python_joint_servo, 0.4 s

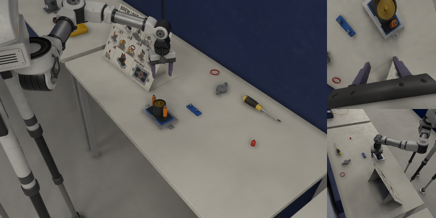R joints -66 102 99 100 81 80 63, 731 158 136, 0 3 -100, -100 9 0, 64. Torso joints 672. Base. Camera 340 -980 988, 25 71 -66, 94 -33 0
arm.servo_j([-1.159, 1.777, 1.730, 1.754, 1.418, 1.394, 1.097])
arm.gripper.move(0.064)
torso.move(0.672)
base.move(0.000, 0.000, 0.000)

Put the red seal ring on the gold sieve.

arm.servo_j([-1.157, 1.777, 1.731, 1.753, 1.418, 1.395, 1.096])
base.move(0.062, -0.037, -0.002)
